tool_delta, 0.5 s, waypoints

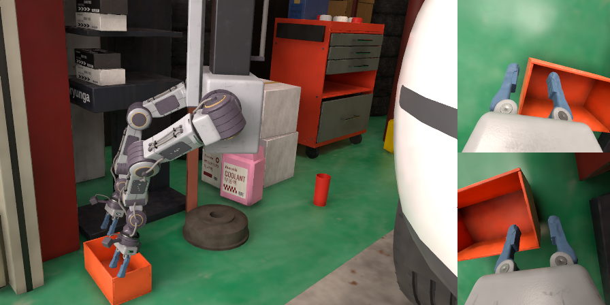R -411 787 1348, -29 93 -23, -62 0 79, 46. L -310 786 1105, -30 93 -23, -62 0 78, 46. Base. Camera 923, 2 32 95, 100 -6 0

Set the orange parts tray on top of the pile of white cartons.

R485497518500500500500 L486496519 B499499501
